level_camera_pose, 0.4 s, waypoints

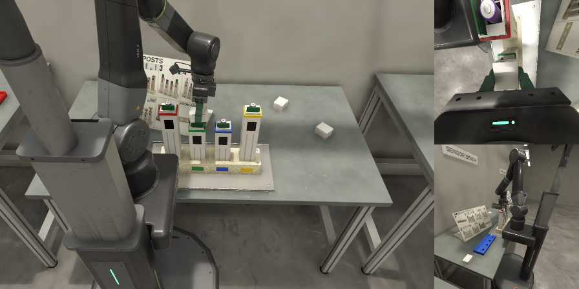R -48 671 788, -9 98 -17, 3 17 98, 46. Base. Camera 926, 1 72 70, 100 -2 0
R488668447491598483503517598046 B500500500

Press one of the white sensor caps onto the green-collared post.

R486669447490598483503517598036
